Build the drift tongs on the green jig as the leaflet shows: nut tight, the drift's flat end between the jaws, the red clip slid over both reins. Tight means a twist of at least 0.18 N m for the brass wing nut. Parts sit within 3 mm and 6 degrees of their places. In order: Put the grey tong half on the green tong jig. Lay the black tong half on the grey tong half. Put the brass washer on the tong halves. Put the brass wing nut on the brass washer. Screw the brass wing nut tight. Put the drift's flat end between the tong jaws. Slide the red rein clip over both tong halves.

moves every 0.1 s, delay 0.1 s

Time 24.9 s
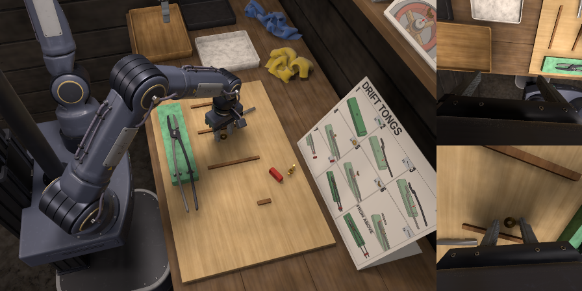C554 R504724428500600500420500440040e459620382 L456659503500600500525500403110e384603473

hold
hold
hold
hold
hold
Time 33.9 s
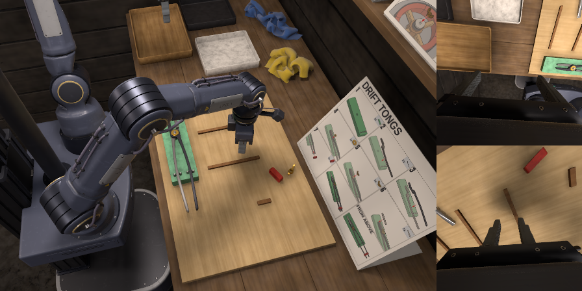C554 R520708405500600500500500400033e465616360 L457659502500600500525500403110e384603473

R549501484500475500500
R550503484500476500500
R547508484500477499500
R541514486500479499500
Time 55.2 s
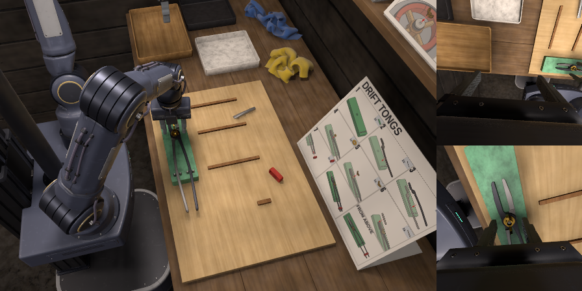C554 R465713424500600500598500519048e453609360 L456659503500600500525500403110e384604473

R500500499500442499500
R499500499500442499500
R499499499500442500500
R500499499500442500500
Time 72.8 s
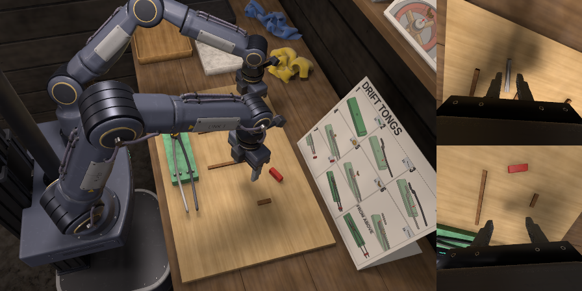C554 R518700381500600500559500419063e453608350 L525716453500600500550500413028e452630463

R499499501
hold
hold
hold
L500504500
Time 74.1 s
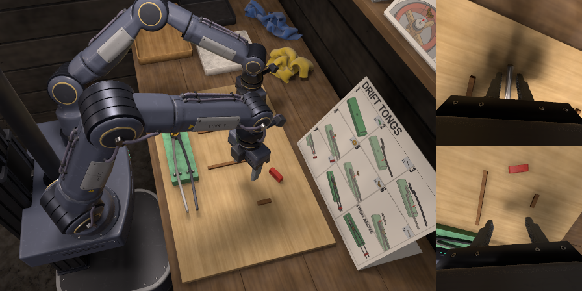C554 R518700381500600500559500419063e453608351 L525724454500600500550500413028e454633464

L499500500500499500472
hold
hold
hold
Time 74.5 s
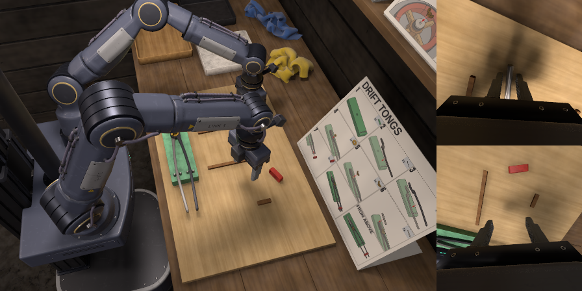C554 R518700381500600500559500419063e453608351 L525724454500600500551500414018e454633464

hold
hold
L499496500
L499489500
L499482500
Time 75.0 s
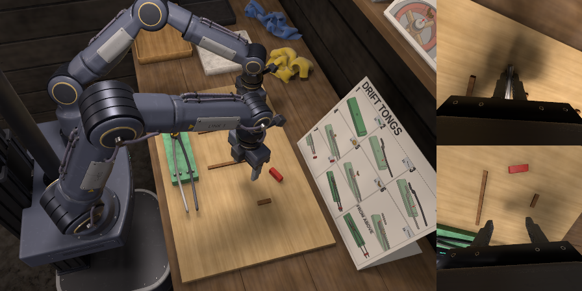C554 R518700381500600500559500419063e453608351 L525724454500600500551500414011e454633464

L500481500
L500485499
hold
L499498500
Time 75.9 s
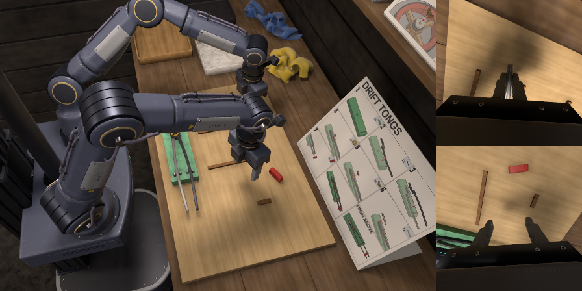C554 R518700381500600500559500419063e453608351 L525716454500600500552500415011e452629463

L454487496500475500500
L446492495500471500500
L444497494500470500500
L443500494500469501500
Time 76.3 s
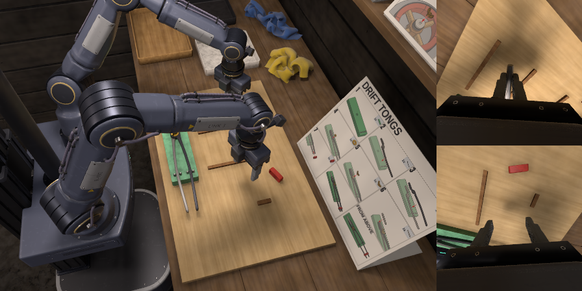C554 R518700381500600500559500419063e453608351 L507710452501600500577500437011e437616463

L445500495500469501500
L445499495500468501500
L446499494500470500500
L447500494500470500500
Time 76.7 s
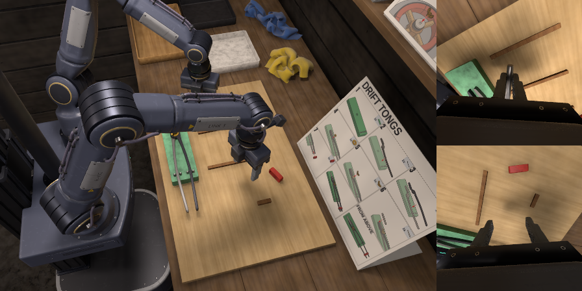C554 R518700381500600500559500419063e453608351 L482710450500600500598500480011e420606462

L450503494500472501500
L462506495500479501500
L476507497500487500500
L488505499500494500500
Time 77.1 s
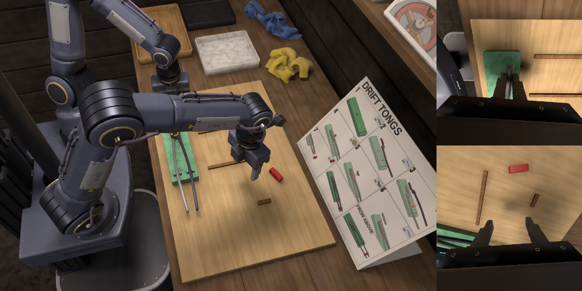C554 R518700381500600500559500419063e453608351 L462712447500600500598500520011e405602463

hold
hold
hold
L500499499500500500500
hold
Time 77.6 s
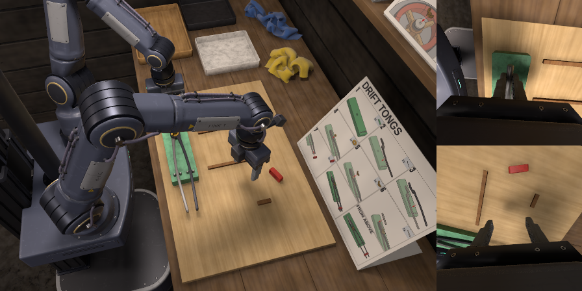C554 R518700381500600500559500419063e453608351 L459714447500600500597500525011e404602463

hold
L499499500
L499500500
L499504501
L500508502
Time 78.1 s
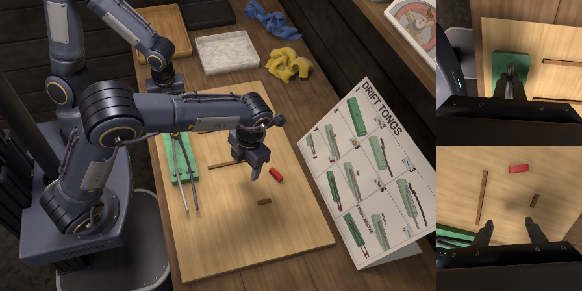C554 R518700381500600500559500419063e453608351 L459714447500600500597500525011e404602463

L500509501500501500500
L499509500
L499505500
L499501500
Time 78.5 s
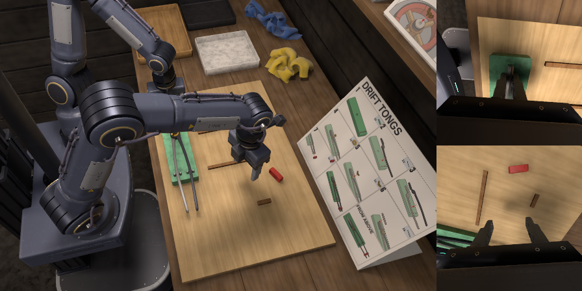C554 R518700381500600500559500419063e453608351 L459718447500600500597500524011e407602462

hold
hold
hold
L499500500500500500515
L499500500500500500514
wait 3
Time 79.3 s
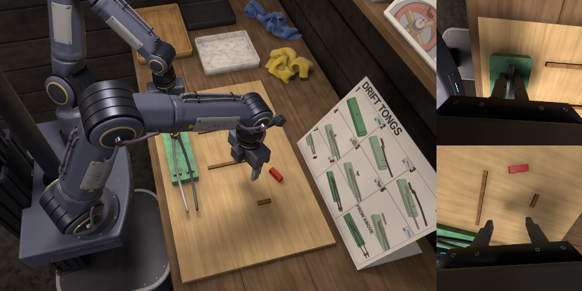C554 R518700381500600500559500419063e453608351 L459718447499600500597500524024e407602462

hold
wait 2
R507504502 L499493499
R516508505 L500486500
R528514509 L506478502
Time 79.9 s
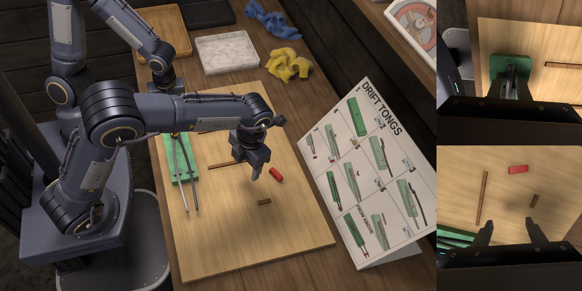C554 R520700382500600500559500419063e455609351 L459717447499600500597500524025e407602463

R537519512 L512473503
R539523514 L517472504
R536524513 L519474505
R525520509 L515480505
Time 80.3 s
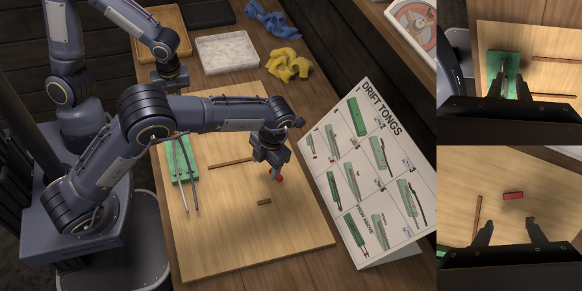C554 R535709387500600500559500419063e468619359 L464706449500600500597500524025e402602464

R515516505 L509487503
R507509501 L504493501
hold
hold
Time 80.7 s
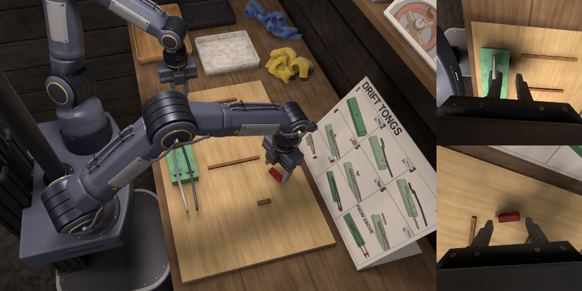C554 R543716390500600500559500419063e475627363 L469700450499600500597501524025e403602464

hold
L499500500
R499499500
L499501500
hold
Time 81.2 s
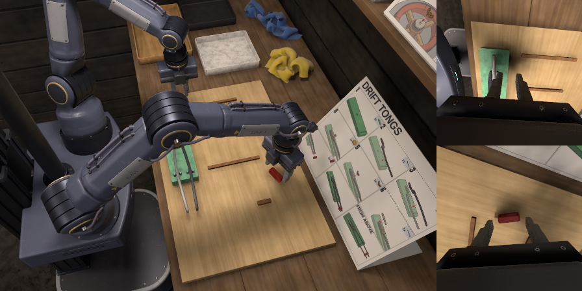C554 R543716390500600500559500419063e475627363 L469700450499600500597500524025e403602464

hold
hold
R499505500
R499511500
R499515500500499500500
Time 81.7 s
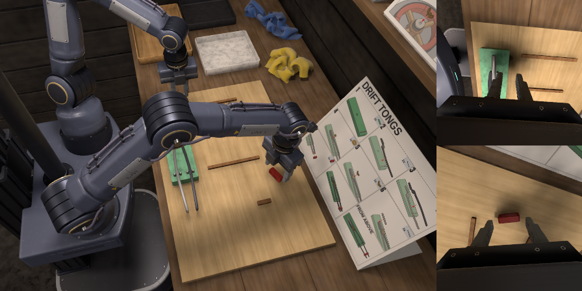C554 R543717390500600500559500419063e475627363 L469700450499600500597500524025e403602464

R500516501
R500513501
R500507500
R499503500
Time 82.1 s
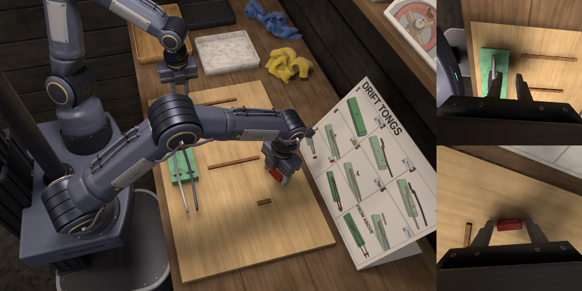C554 R543724390500600500560500420063e477630364 L469700450499600500597500524025e403602464

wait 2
R499500500500500500460
R499500499500500500460
R499500499500500500460
hold
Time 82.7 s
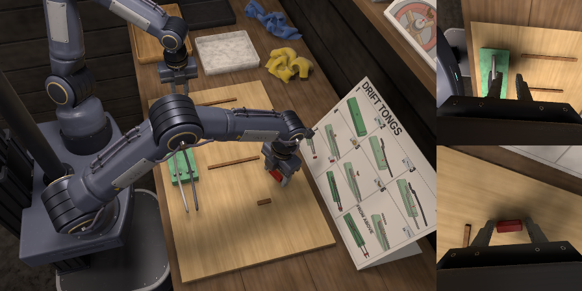C554 R543724390500600500560500420063e477630364 L469700450499600500597500524025e403602464

R499500500500500500460
R499500499500500500460
R499499499500500500490
R499492499500500500490
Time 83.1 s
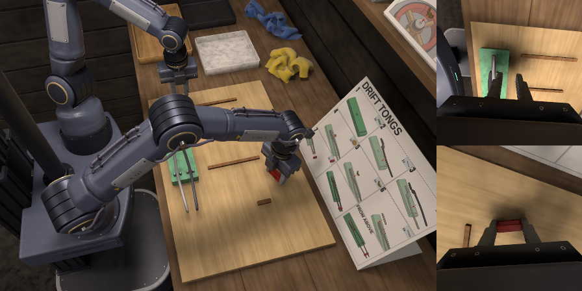C554 R543724390500600500560500420046e477630364 L469700450499600500597500524025e403602464

R499485500500500500490
R499481500
R498482500e495495502
R499489500
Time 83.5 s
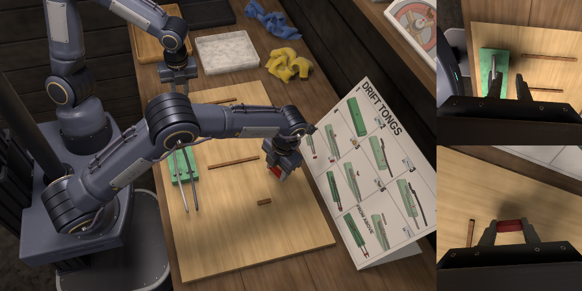C554 R543718390500600500560500420046e476628364 L469700450499600500597500524025e403602464

hold
hold
hold
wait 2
R499491499
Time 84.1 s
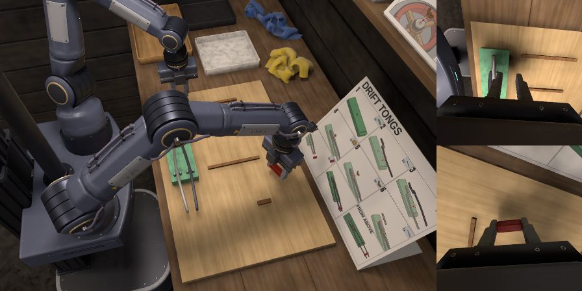C554 R543717390500600500560500420046e475627364 L469700450499600500597500524025e403602464

R497480498500502500500
R492469495500507500500
R485463492500513500500
R475466486500523500500
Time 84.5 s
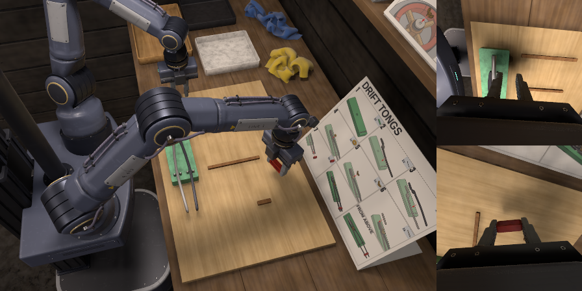C554 R541707389500600500554500416046e472624363 L469700450499600500597500524025e403602464

R466476480500532500500
R460486476500538500500
R458495475500539501500
R457500474500540501500
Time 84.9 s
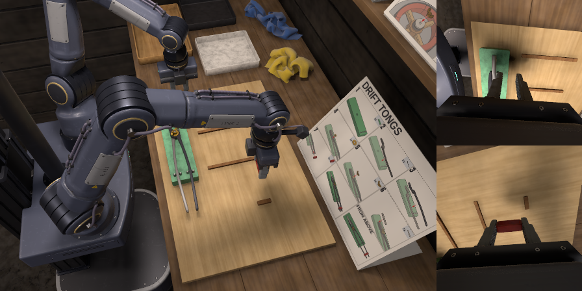C554 R526698380501600500507500400046e458611357 L469700450499600500597501524025e403602464

R457501472500541501500
R458499473500540501500
R457498474500540500500e465486481
R457500475499540500500
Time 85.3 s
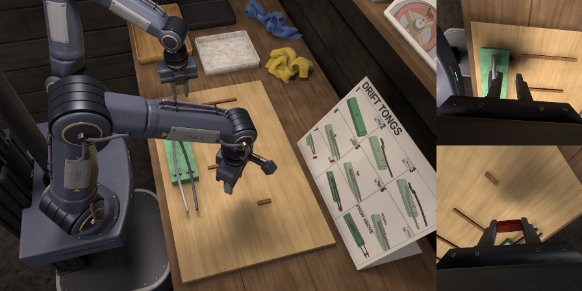C554 R507698368500600500447500415046e442603348 L469700450499600500597501524025e403602464

R457503475499540501500
R460512476500537501500
R464523478500533500500
R474534484500524500500
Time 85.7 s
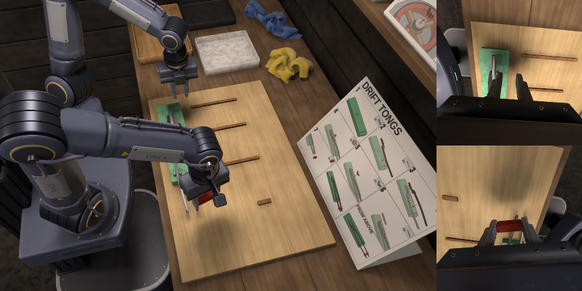C554 R489703357500600500409500458046e429600337 L469700450499600500597501524025e403602464

R485539491500514500500
R492532496499507500500
R496521498
R498510499
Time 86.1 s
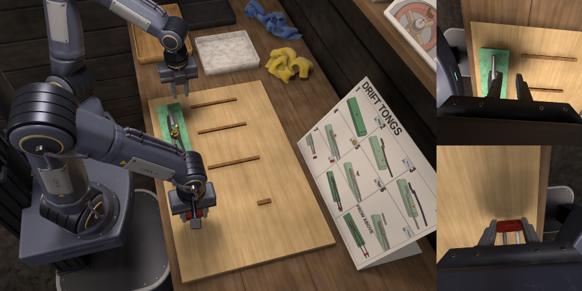C554 R483717353500600500403500476046e432600341 L469700450499600500597500524025e403602464

R499502500501500500500
hold
hold
hold
R498499504
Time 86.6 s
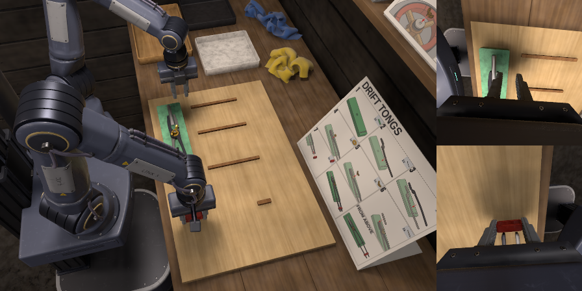C554 R483719353500600500403500476046e434600342 L469700450499600500597500524025e403602464

R497499508
R496499510
R497499509
R498499505
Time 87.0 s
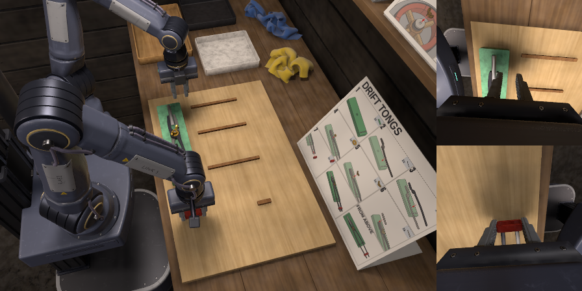C554 R482719356500600500403500476046e433600344 L469700450499600500597500524025e403602464

R499499502
R499499501500500500500
R499499500
hold
